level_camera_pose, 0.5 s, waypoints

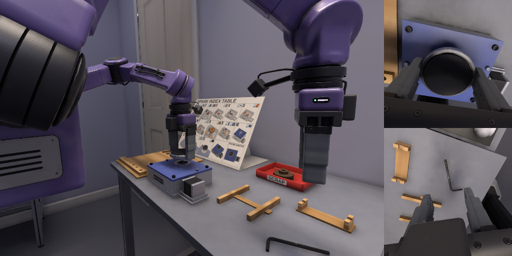R 188 110 293, 0 100 0, -42 0 -91, 50. L -36 159 586, 0 100 0, 62 0 -79, 77. Base. Camera 253, 0 14 99, 100 2 0
R547528323500600500458500409050 L491540396500600500562500421077 B500500500

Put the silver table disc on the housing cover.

L491542396500600500562500421066
